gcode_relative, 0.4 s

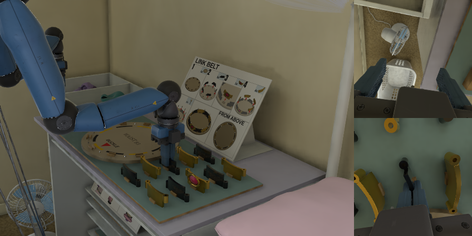R 489 -296 38, 0 0 -100, -100 -1 0, 7. L 418 467 97, 0 0 -100, 0 -100 0, 94. Base. Camera -216 -1350 648, 54 77 -34, 82 -57 2

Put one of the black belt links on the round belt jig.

T1 G91 G1 X0.3 Y0.0 Z6.9 A0.0 B0.0 C0.0 S0.4
